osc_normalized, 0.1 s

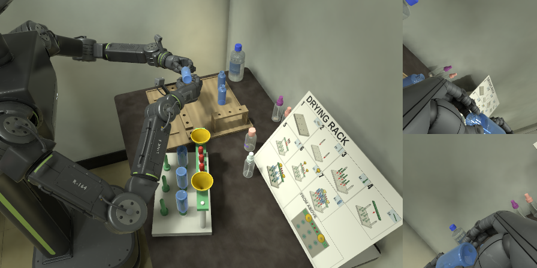R 535 52 220, 10 97 -22, 99 -10 0, 27, tips 13 17 105, 20 57 105, 5 57 106, -8 34 52, -18 33 47. L 542 128 204, -5 -96 28, -97 11 21, 12, tips 13 -27 104, 20 -50 105, 6 -53 105, -8 -36 48, -18 -34 44. Base. Camera 383 -762 875, 15 65 -75, 97 -24 -1

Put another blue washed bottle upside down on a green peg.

[0.000, 0.000, 0.000, 0.000, 0.000, 0.000, 0.69, 0.000, 0.000, 0.000, 0.000, 0.000, 0.000, 0.000, 0.000, 0.000, 0.000, 0.000, 0.000, 0.000, 0.000, 0.000, 0.000, 0.000, 0.000, 0.000, 0.000, 0.000, 1.00, 0.001, 0.021, 0.006, 0.004, -0.010, 0.006, 0.001, -0.007, 0.006, 0.000, 0.000, 0.000, 0.000, 0.000, 0.000, 0.000, 0.000, 0.000]
